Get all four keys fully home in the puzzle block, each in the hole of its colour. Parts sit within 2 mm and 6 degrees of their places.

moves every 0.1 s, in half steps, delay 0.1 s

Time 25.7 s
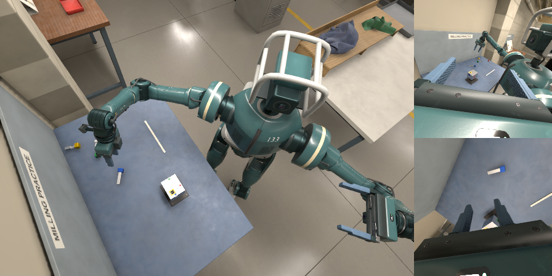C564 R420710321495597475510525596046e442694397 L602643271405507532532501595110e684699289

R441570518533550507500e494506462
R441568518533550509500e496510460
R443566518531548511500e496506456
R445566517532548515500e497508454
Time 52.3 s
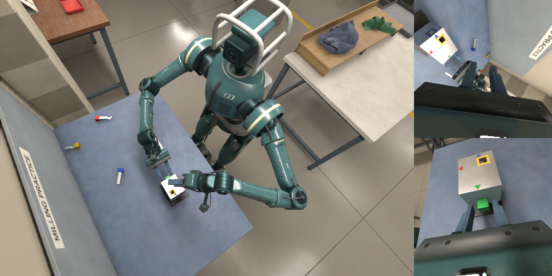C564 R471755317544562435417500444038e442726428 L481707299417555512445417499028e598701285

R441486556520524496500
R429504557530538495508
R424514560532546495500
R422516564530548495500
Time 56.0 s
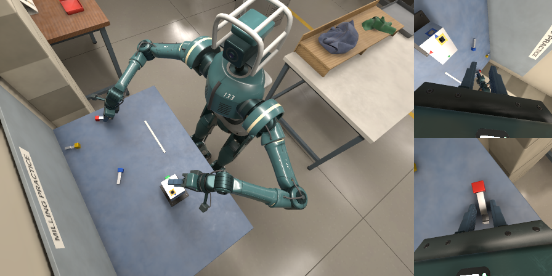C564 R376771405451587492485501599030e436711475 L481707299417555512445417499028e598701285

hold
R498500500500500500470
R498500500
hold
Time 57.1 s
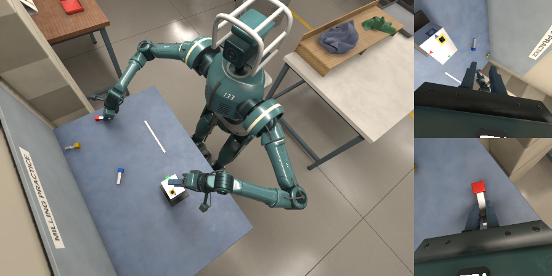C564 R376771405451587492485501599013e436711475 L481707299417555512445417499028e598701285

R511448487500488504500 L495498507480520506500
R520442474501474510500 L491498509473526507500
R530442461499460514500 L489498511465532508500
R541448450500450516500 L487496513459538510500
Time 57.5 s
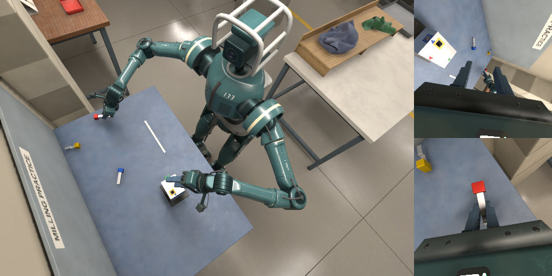C564 R379761402449585487476500597013e436708477 L480706300417553515449416517046e597702285

R548450441500446518500 L487496515457540510500
R556452434500444520500 L486496518457542512500
R561454430500444520500e496486498 L484496518457542512500
R567454425502444518500 L482496520455542511500
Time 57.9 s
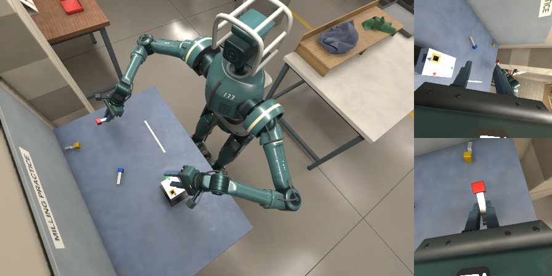C564 R388751389447578467441494581013e437705480 L477705303418553522466424555046e592704284

R570454421502444518500 L482496522455540511500
R574456418500446518500 L482496522457540510500
R576458418500446518500 L480496522457540510500
R578458418500444518500 L480496520455540513500
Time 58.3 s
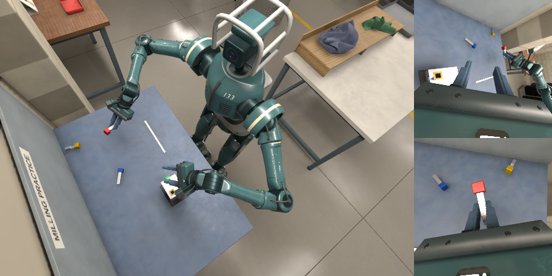C564 R403741373454572448416484551013e435704476 L474704308421555529492445583046e585706283

R578460420500444518500e486494457 L480498520455542513500
R577460424500444518500e485490453 L480498522457542510500
R573462428500444518500e485486455 L480498522457540510500
R569466431500444518500 L478500520455540511500
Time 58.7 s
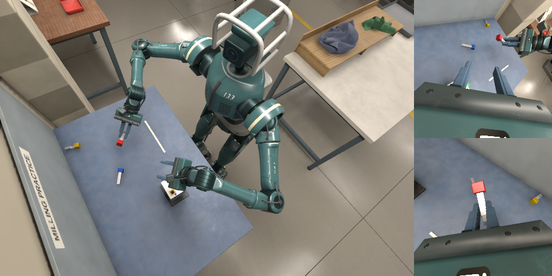C564 R419732355470567432405471513013e432703467 L469704312426558534523475594046e576706283

R564470437500446518500 L478500520457540510500
R561474444500446518500 L480500520457540512500
R550476453500452516500 L480504518457542512500
R539482464501462514500 L480504518457540510500
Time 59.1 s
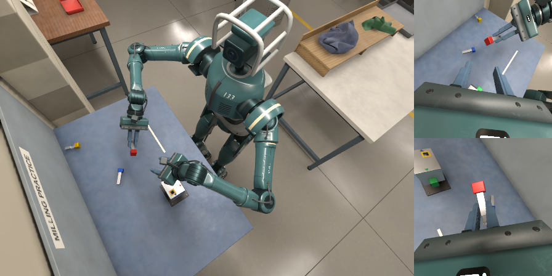C564 R433726342491565424412459475013e429700457 L465704317431564535551508586046e567705283

R530486475501474510500 L479506516455540511500
R520490482500484504500 L479508516457540510500
R513494489 L479512516463536510500
L477514514471526507500
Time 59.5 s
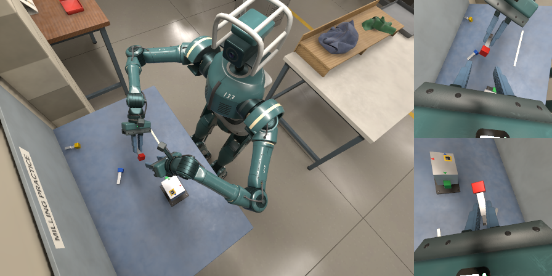C564 R440723335502565424423453457013e428699450 L460705320436569533571538559046e559703284

R500500500498500500500 L477516514480516504500
L479516512492508503500
L489512507
L496506502500500500500
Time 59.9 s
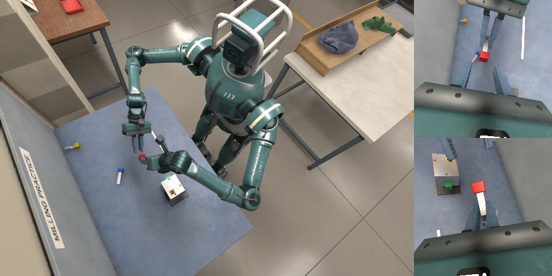C564 R441723335503564424423453457013e428699450 L456708323438572531577548543046e553703285

hold
hold
L495508507500498500494
L485516512500498502500
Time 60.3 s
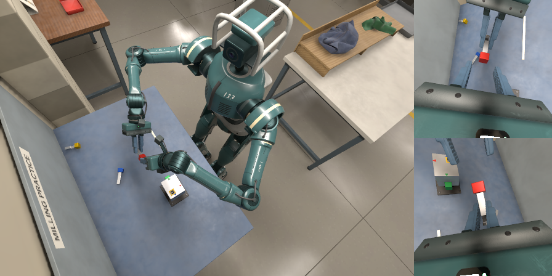C564 R441723335503564424423453457013e428699450 L455709323438572531577548542046e553704285

L478526516
L474532517
L473530515
L477524510
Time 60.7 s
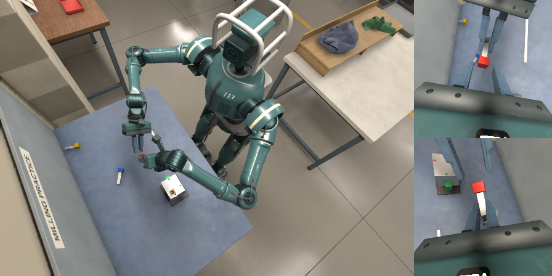C564 R441723335503565424423453457013e428699450 L451714327437571530576549543040e550706287

L485518508
L492512505
hold
L498500500
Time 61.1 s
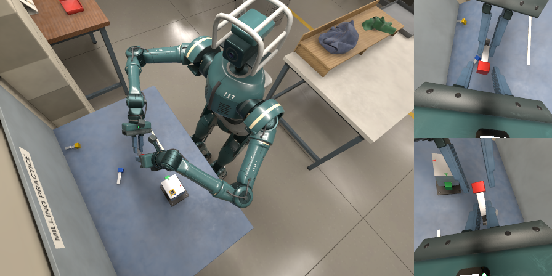C564 R441723335503565424423453457013e428699450 L447718328437571530576549543040e548708288

L498500500500500500460
L500500500
hold
hold
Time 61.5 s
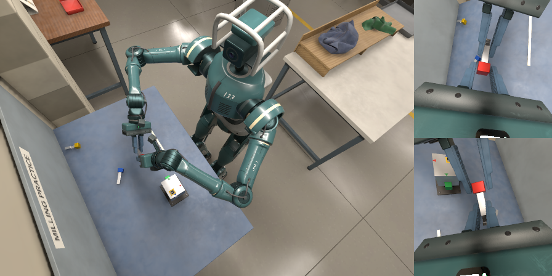C564 R441723335503564424423453457013e428699450 L447719328437571530576549543026e547708289

hold
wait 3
R500500500500500500515
hold
hold
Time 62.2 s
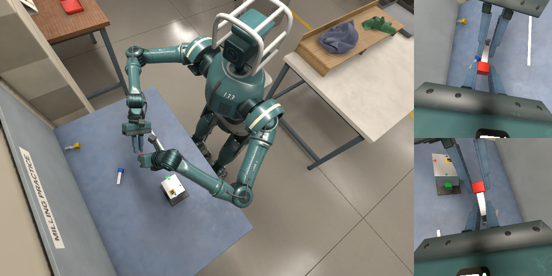C564 R441723335503564424423453457014e428699450 L447719328437571530576549543023e547708289

hold
R501496506
R500488516
R497474530
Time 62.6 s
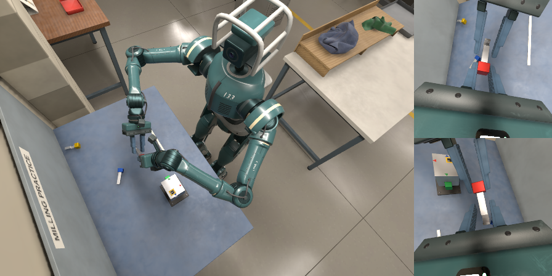C564 R441722335503565424423453457028e428699450 L447719328437571530576549543023e547708289

R496462545
R494452561 L504498502502500500500
R488448578 L510498503510498499500
R482450580502500500500 L517498504522498500500
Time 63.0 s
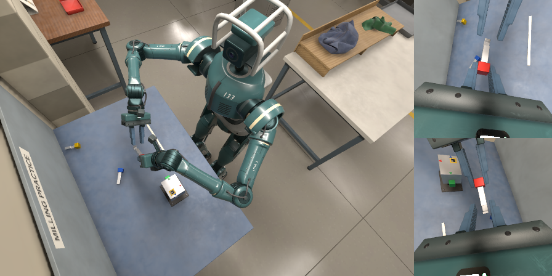C564 R440715344503564424423453457028e429695459 L447718328437571531576548544023e548708288

R481460570 L523498506534498499500
R483472552 L531498505544496496500
R487482535 L537498506554494495500
R492490519 L543498508558490492500
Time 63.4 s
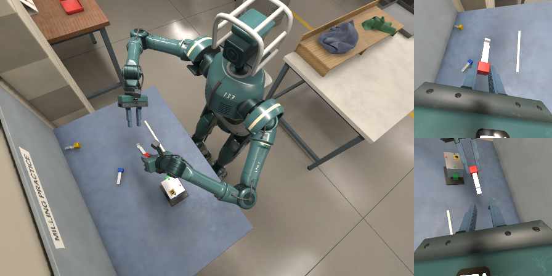C564 R436706359503565424423453457028e431691473 L452718329437564545576536555023e554712288

R497496508 L547500505558490492500
L551502505558488492500
L555506505559486490500
L559508502559484490500
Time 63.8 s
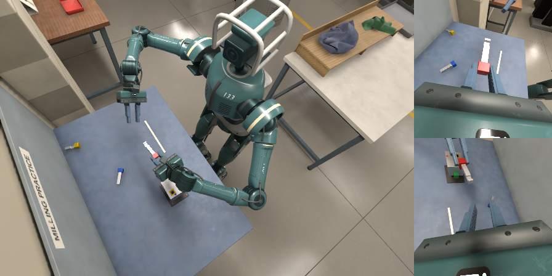C564 R435705362503565424423453457028e432690475 L462718330436544563572505569023e567720289

L560510500557484490500
L562514500555482488500
L564520500555480488500
L564522500555480488500
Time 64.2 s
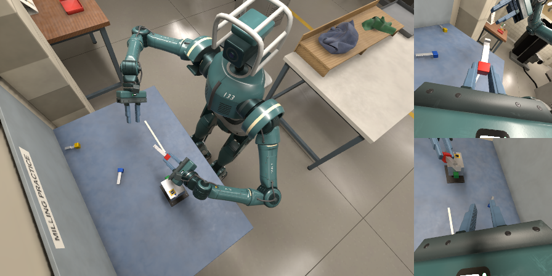C564 R435705362503565424423453457028e432690475 L475720330430521569562468572023e586727293

L564528498555478487500
L564532494553478485500
L562536494553476485500
L562540494553474485500
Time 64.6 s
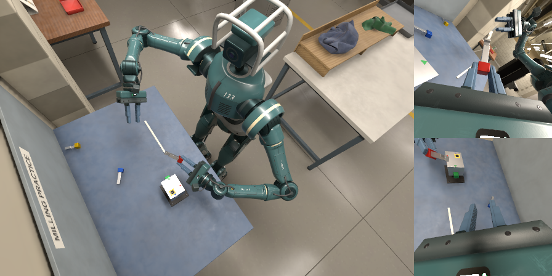C564 R435705362503565424423453457028e432691475 L489726329421502561546436562023e607728301

L560544492551472485500
L557546488551472483500
L553550487551470483500
L547550485549468483500
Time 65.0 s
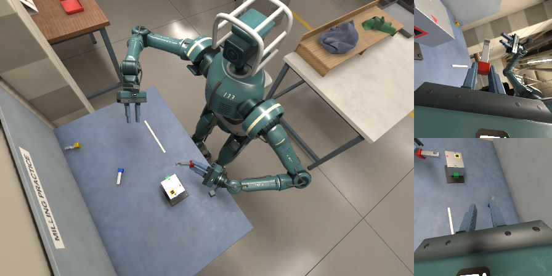C564 R435705362503565424423453457028e432691475 L501735327410493542526412539023e624728316

L541550486546466481500
L532548483540468482500
L522544480534474483500
L510534479525482487500
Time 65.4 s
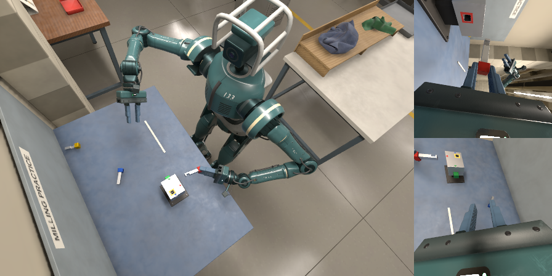C564 R435705362503565424423453457028e432691475 L510745323402495517507401511023e635728332

L496524480514490495500
L490514485504494498500
L493506493
L498500498500500500500
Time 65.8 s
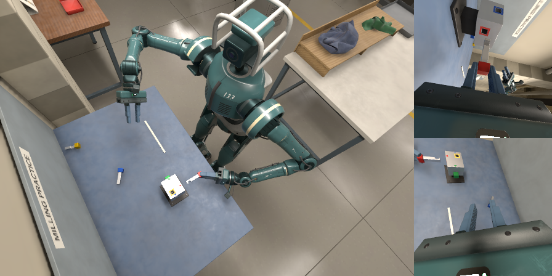C564 R435705362503565424423453457028e432690475 L511751319400499507501400499023e635729335

hold
hold
L492504497
L483510492
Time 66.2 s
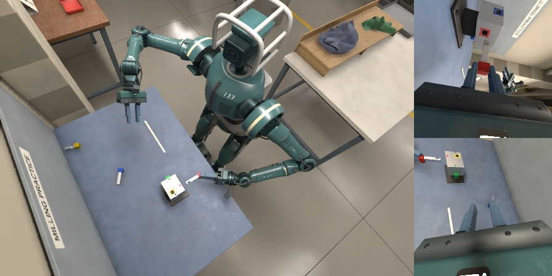C564 R435705362503565424423453457028e432690475 L510751319400500507500400499023e634729334

L481512490
L483512490
L487506491500498500500
L491502493
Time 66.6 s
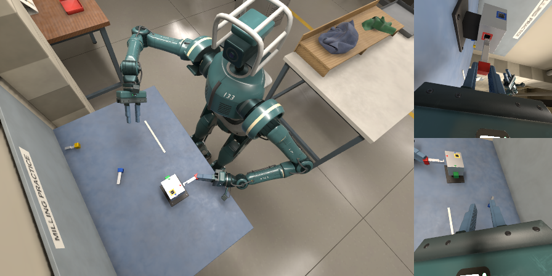C564 R435705362503565424423453457028e432690475 L507753317400499507501400499023e631732332

L493500495
L494500497
L494500497
L496500496
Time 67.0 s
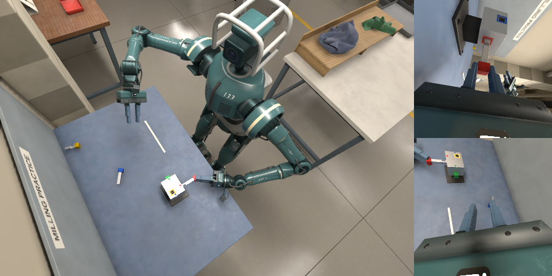C564 R435705362503565424423453457028e432690475 L505754316400499506501400499023e630733331

L496500496
hold
hold
hold
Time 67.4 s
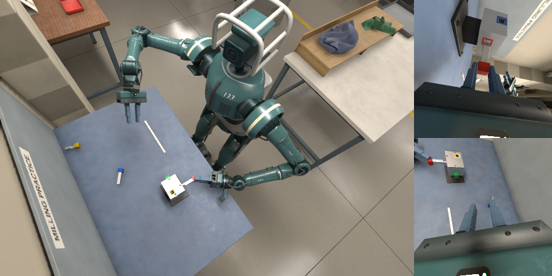C564 R435705362503565424423453457028e432690475 L504754315400499506501400499023e629734330

L491500495
L481498488
L472500481
L468500477
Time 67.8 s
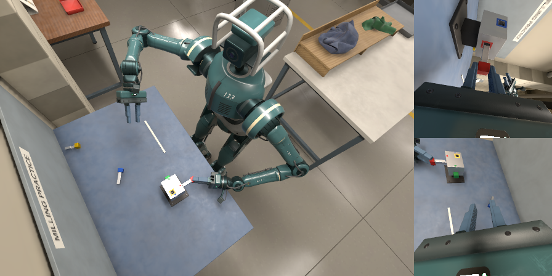C564 R435705362503565424423453457028e432690475 L501753313400499506501400499023e627735329

L466500477
L466500477
L472500481
L479500486
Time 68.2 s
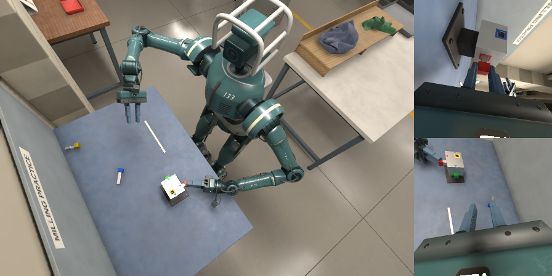C564 R435705362503565424423453457028e432690475 L494754309400499506501400499023e621737323

L485500491
L489500493
hold
hold
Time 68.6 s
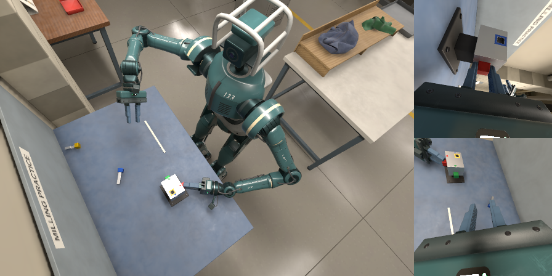C564 R435705362503565424423453457028e432690475 L492754307400499506501400499023e618738320

L496500498
hold
L496500498500500500515
hold
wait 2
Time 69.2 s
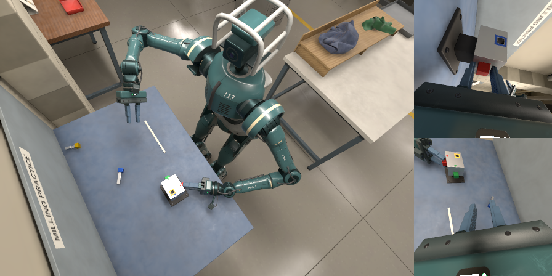C564 R435705362503565424423453457028e432690475 L491754307400499506501400499036e618738320

R498500500500502500518 L502496500
R492506499498506498500 L514496499
R484512498498514496500 L530498497
R474516499497524492500e503498506 L550490493500502500500
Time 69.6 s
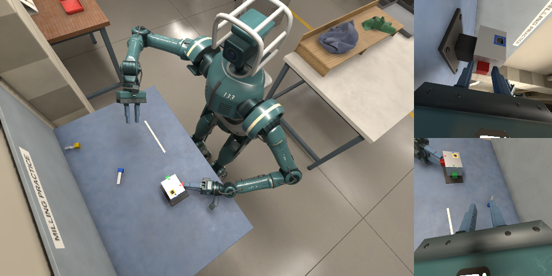C564 R434706362501564423421453460028e432691476 L493753306400499506501400499038e618738321

R464520500497536488500 L561476486498504502500
R450526499497546486500 L554452475496514502500
R440536500496552484500 L543438466496526498500
R432542499494552484500 L543446466494524484500
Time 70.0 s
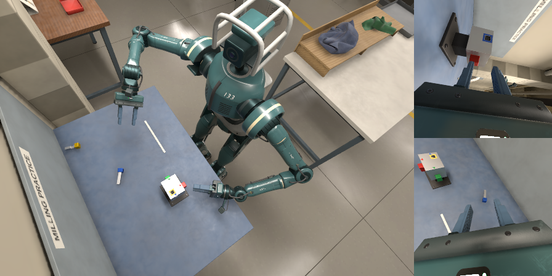C564 R425710362485563424410460485046e433691476 L504746303401499513501400501038e627729320

R432542499494548484500 L545464471491514471500
R438538500495542486500 L543472484493506467500e525392473
R442536502497538488500 L541476488495500468500e526422499
R446534501497536490500 L541478488495496470500e530452521
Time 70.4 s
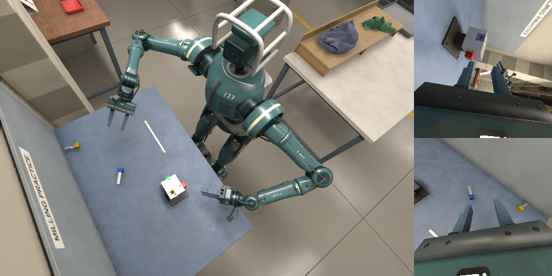C564 R411719362467563430406470518046e432695474 L514738298405520523481402506038e632705309

R446534499497536490500 L545478485495492468500e534488543
R438538500497538488500 L554474479495486466500e538514561
R434544503497540486500 L564474472494480464500e535522565
R426550501495546486500 L571472467494472462500e530520563
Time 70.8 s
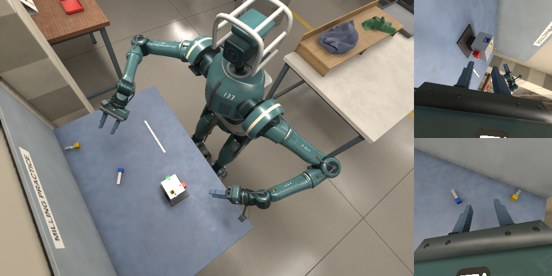C564 R399727362454565440412479543046e431699470 L524733294411542515458409508038e639700317

R418556502494552484500 L578468460492464461500e524520558
R416560502494554482500 L578468460493464467500e513530549
R416560502494556482500 L569466463493468475500e503534534
R422560500496556484500 L548470477496478482500e498536518
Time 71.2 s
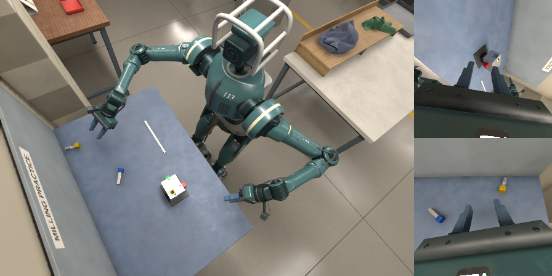C564 R381740363443570457433491574046e431704461 L540726286424564491436423500038e644705330

R428556499496556484500 L529474493499488492500e489534507
R434554499497548486500 L514484501500496498500e492524505
R440554498497536488500 L504494502
R453542495497520494500
